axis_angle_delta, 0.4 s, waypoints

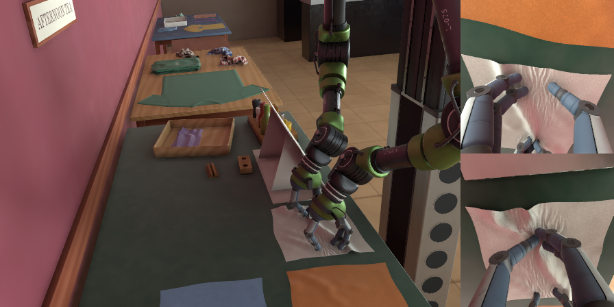R 209 -39 19, -2 0 -100, -100 -1 2, 0, tips 0 -5 145, 12 5 148, -12 15 145. L 197 121 17, -1 0 -100, 100 2 -1, 36, tips 0 26 146, 12 -33 147, -12 -21 147. Base. Camera 507 1032 743, -7 -90 -42, -99 11 -7

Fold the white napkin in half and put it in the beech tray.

right position: 0.0 0.0 0.0; rotation: 0.25 0.00 -0.97 0.5; thumb: 0.0 0.7 -0.3; index: 0.0 -1.0 -0.4; middle: 0.0 -0.1 -0.1
left position: -0.1 0.0 -0.2; rotation: -0.36 0.93 0.08 0.7; gripper: 1.5; thumb: 0.0 -0.8 0.0; index: 0.0 0.1 0.0; middle: 0.0 0.8 0.0
base: 0.0 0.0 0.0
